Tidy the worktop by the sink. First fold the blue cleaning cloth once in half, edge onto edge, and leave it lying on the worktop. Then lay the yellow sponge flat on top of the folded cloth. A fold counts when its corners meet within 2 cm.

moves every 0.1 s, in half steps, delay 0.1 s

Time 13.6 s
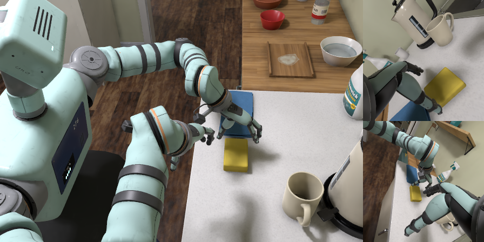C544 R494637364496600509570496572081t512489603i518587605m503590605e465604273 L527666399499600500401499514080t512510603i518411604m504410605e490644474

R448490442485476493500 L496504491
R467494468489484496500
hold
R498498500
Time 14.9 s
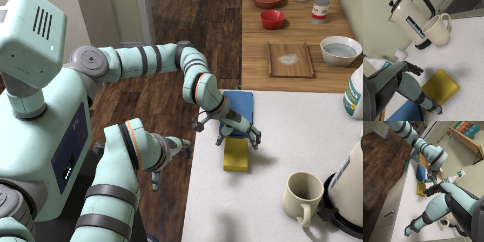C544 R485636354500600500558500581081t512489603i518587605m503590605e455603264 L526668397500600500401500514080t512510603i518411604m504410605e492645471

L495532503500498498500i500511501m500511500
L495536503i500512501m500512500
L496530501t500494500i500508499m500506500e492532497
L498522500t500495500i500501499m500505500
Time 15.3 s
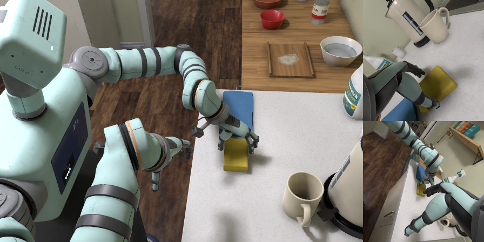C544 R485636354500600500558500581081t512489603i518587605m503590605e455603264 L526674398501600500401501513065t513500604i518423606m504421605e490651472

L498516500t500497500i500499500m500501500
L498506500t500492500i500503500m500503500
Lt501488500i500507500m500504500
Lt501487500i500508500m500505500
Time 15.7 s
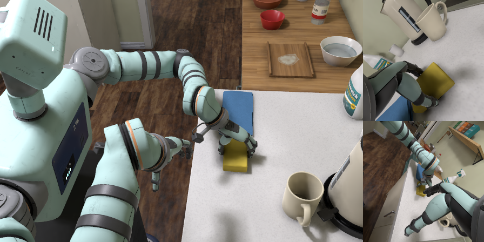C544 R485636354500600500558500581081t512489603i518587605m503590605e455603264 L526677398501600500401501513059t512496604i518424605m504424605e489653472

Li500507500m500505500
Lt500493500m500505500
Lt500496500i500504500
L498490502t500497500i500503500
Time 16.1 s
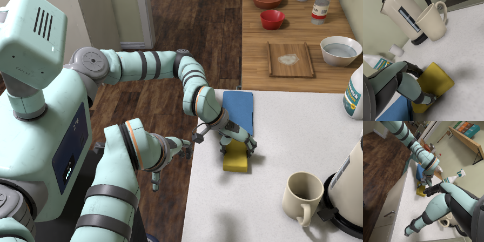C544 R485636354500600500558500581081t512489603i518587605m503590605e455603264 L526678398501600500401501513049t513490604i518429605m504428605e489653472

L498480502t500498500i500502500
L498466502
L499454506t500498500i500501500
L500450520t500498500m500501500
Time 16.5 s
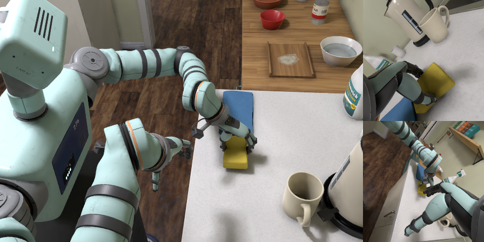C544 R485636354500600500558500581081t512489603i518587605m503590605e455603264 L526673398501600500401501513050t513491604i518429605m504429605e490650472

L502452531
L500470522t500498500
hold
Li500501500
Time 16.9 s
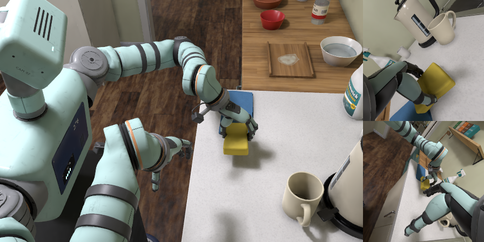C544 R485636354500600500558500581081t512489603i518587605m503590605e455603264 L527665403501600500401501513051t512493605i518428605m504428605e490644476

hold
hold
hold
L503492537
L508488577500502500500e459504556
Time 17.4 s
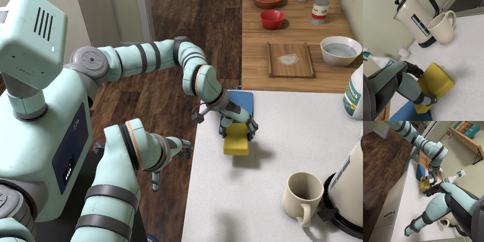C544 R485636354500600500558500581081t512489603i518587605m503590605e455603264 L527665402501600500401501513052t512493605i518428605m504428605e490644476

L511490596e445508567
R497496504 L512494600502504500500e439504566
L512502600e436504561
L511512594500502500500e438508552
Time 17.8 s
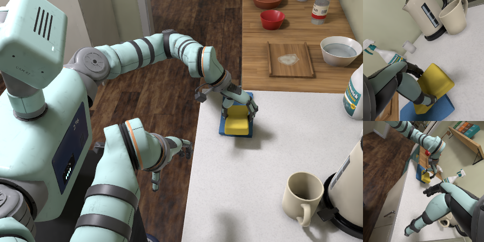C544 R485636355500600500558500581081t512489603i518587605m503590605e455603264 L530664424500600500401500515052t512493605i518427605m504428605e475644494

L510520577e446512539
L508526558e459516525
L503530537502500500500
L500530520
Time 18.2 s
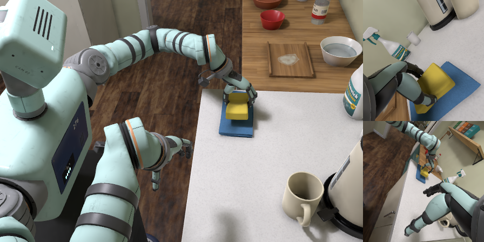C544 R485636355500600500558500581081t512489603i518587605m503590605e455603264 L532668439500600500401500516052t512493605i518427605m504428605e466646500

L499524508
L498518502
L498508500
hold
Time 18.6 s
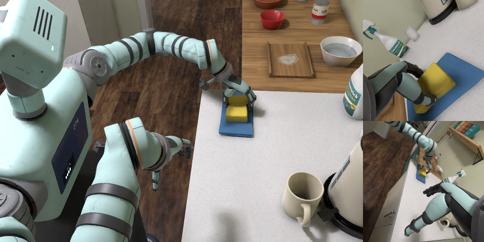C544 R485636355500600500558500581081t512489603i518587605m503590605e455603264 L533675442500600500401500516052t513493605i518427605m504428605e463649501

hold
Lt500499500i500500501m500499500
Lt500507501i500493501m500493501
Lt500515499i500487499m500485500
Lt500515498i500486498m500485499
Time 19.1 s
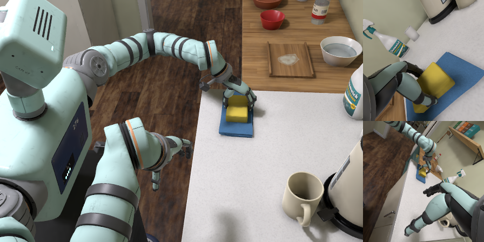C544 R485636355500600500558500581081t512489603i518587605m503590605e455603264 L533675442500600500401500516061t513497605i518423606m504424606e463649501

L498498500t500511498m500489499
hold
hold
hold
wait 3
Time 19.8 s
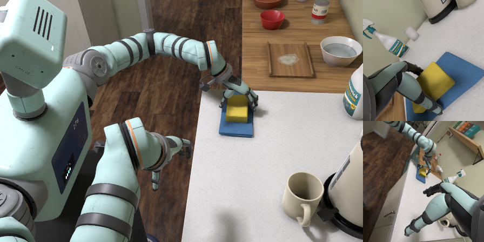C544 R485636355500600500558500581081t512489603i518587605m503590605e455603264 L533675442500600500401500516080t512511603i518411604m504410605e463650501

hold
L496490499
L496478499
L496462501
L493448503
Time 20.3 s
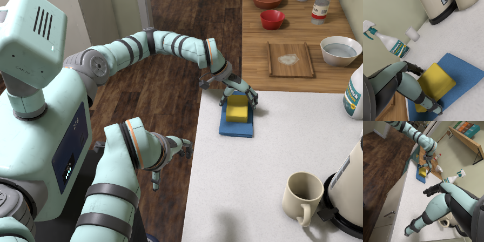C544 R485636355500600500558500581081t512489603i518587605m503590605e455603264 L533672442500600500401500516080t512511603i518411604m504410605e463648501

L486432508
L477416514e494448513
L465410524e481440517
L453410534e459430525
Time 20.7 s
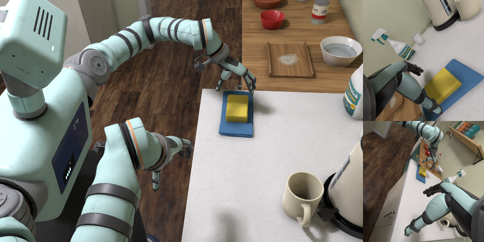C544 R486636355500600500558500581081t512489603i518587605m503590605e455603264 L529657445500600500401500516080t512511603i518411604m504410605e462638503

L446420541e442434528
Re502502500 L442434540e437450523
L454454530e453474514
L477478514e481486505
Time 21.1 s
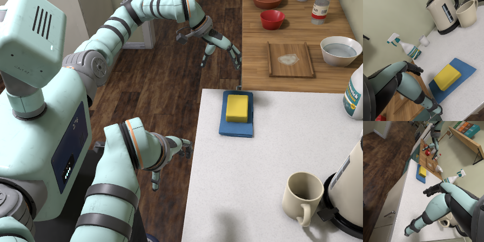C544 R485636355500600500558500581081t512489603i518587605m503590605e455603264 L518641453501600500401501516080t512511603i518411604m504410605e451625509

hold
hold
hold
hold
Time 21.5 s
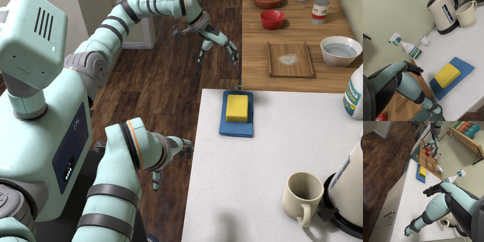C544 R486636355500600500558500581081t512489603i518587605m503590605e455603264 L517640454500600500401500516080t512511603i518411604m504410605e448623510

hold
L494498501
hold
L496498499
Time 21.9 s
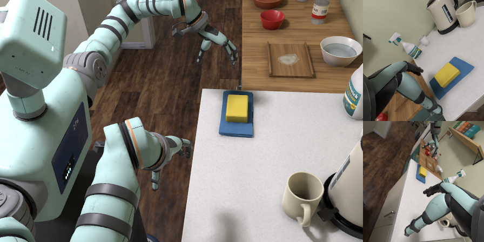C544 R485636355500600500558500581081t512489603i518587605m503590605e455603264 L516640454500600500401500516080t512511603i518411604m504410605e448623510

hold
hold
hold
hold
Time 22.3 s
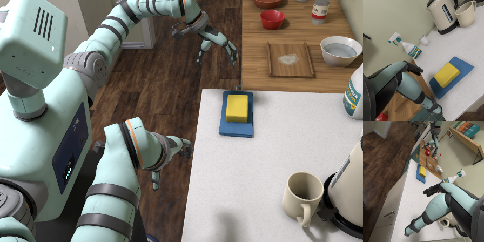C544 R485636355500600500558500581081t512489603i518587605m503590605e455603264 L516640454500600500401500516080t512511603i518411604m504410605e448624510

hold
hold
hold
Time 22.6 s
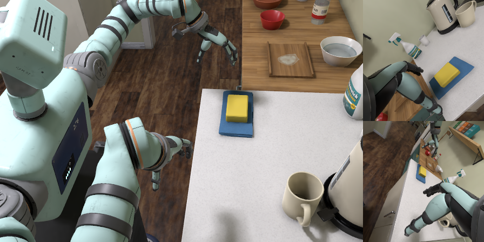C544 R485636355500600500558500581081t512489603i518587605m503590605e455603264 L516640454500600500401500516080t512511603i518411604m504410605e448624510

hold
hold
hold
hold
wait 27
done
